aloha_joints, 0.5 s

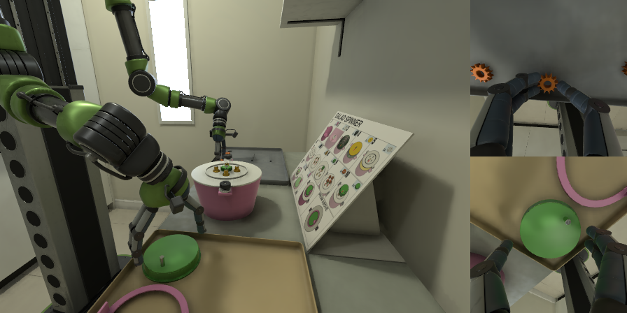R joints 13 4 76 39 -65 104, 510 -258 50, 0 0 -100, -64 -77 0, 116, tips 0 -67 145, 12 66 147, -12 66 147. L joints 27 1 77 36 -94 66, 421 322 37, 0 1 -100, 9 -100 -1, 25, tips 0 21 145, 12 -20 147, -12 -21 146. Torso joints 800. Base. Camera 727 -580 336, -24 93 -29, 97 25 -1
[0.472, 0.022, 1.344, 0.637, -1.643, 1.149, 0.20, 0.000, 0.021, 0.145, 0.012, -0.020, 0.147, -0.012, -0.021, 0.146, 0.235, 0.068, 1.328, 0.687, -1.143, 1.809, 0.92, 0.000, -0.067, 0.145, 0.012, 0.066, 0.147, -0.012, 0.066, 0.147, 0.800, 0.000, 0.000, 0.000]

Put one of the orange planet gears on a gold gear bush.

[0.461, 0.003, 1.434, 0.644, -1.694, 1.200, 0.08, 0.000, 0.018, 0.144, 0.012, -0.016, 0.146, -0.012, -0.019, 0.146, 0.235, 0.068, 1.328, 0.688, -1.143, 1.809, 0.92, 0.000, -0.067, 0.145, 0.012, 0.065, 0.147, -0.012, 0.065, 0.147, 0.800, 0.000, 0.000, 0.000]
